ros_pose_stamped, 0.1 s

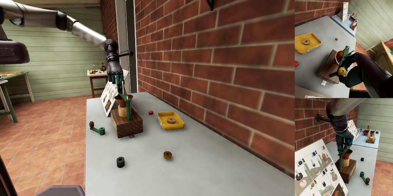R 468 -214 192, 1 1 -100, -43 -90 -1, 21, tips 14 29 124, 24 65 125, 6 64 125, -10 42 57, -22 41 52. Base. Camera 98 -793 348, 67 68 -31, 71 -71 -2
pose: {position: {x: 0.4682, y: -0.2137, z: 0.1916}, orientation: {x: -0.975, y: 0.220, z: -0.004, w: 0.006}}
gripper: {position: 0.0208}
thumb: {thumb_x: 0.0135, thumb_y: 0.0287, thumb_z: 0.1238}
index: {index_x: 0.0242, index_y: 0.0650, index_z: 0.1250}
middle: {middle_x: 0.0059, middle_y: 0.0641, middle_z: 0.1250}
ring: {ring_x: -0.0099, ring_y: 0.0418, ring_z: 0.0567}
little: {little_x: -0.0217, little_y: 0.0409, little_z: 0.0517}
base: {forward: 0.0000, left: 0.0000, turn_left: 0.000}

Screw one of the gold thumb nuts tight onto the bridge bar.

pose: {position: {x: 0.4684, y: -0.2142, z: 0.1921}, orientation: {x: -0.861, y: 0.509, z: -0.001, w: 0.001}}
gripper: {position: 0.0057}
thumb: {thumb_x: 0.0167, thumb_y: 0.0464, thumb_z: 0.1185}
index: {index_x: 0.0227, index_y: 0.0567, index_z: 0.1227}
middle: {middle_x: 0.0057, middle_y: 0.0564, middle_z: 0.1222}
ring: {ring_x: -0.0100, ring_y: 0.0420, ring_z: 0.0561}
little: {little_x: -0.0213, little_y: 0.0409, little_z: 0.0516}
base: {forward: 0.0001, left: 0.0001, turn_left: 0.000}
